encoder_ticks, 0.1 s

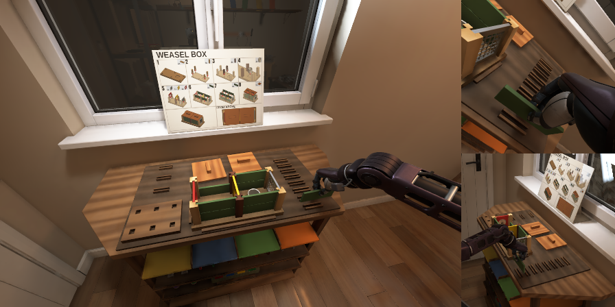R joints 109 95 -109 119 70 -57 30, 419 -383 97, 0 0 -100, 100 -2 0, 3, tips 12 31 105, 20 46 106, 5 47 106, -9 34 51, -18 33 46. Torso joints 573. Base. Head -12 36. Camera 135 -22 510, 79 -17 -59, -21 -98 0
3283,3131,808,3402,2849,1397,2393,3,12,31,105,20,46,106,5,47,106,-9,34,51,-18,33,46,573,0,0,2048,1909,2459

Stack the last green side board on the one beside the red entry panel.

3317,3085,877,3420,2893,1297,2430,0,13,38,103,19,43,104,5,44,104,-9,34,51,-18,33,45,573,0,0,2048,1908,2459
